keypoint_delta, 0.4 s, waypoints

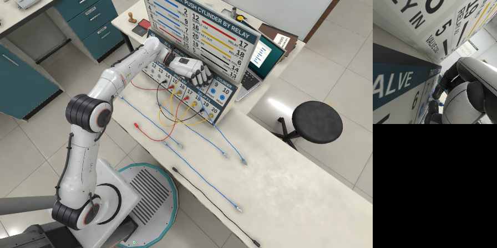R 51 722 470, 43 81 -39, 82 -54 -22, 0, tips 26 52 155, 26 79 157, 9 64 89, -14 62 79, -31 59 72. Base. Camera 892, -4 93 36, 100 5 0

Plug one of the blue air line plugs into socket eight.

R499499500497502501505497499t504524487i505477485m500501500r500500500l501500500 B500500500
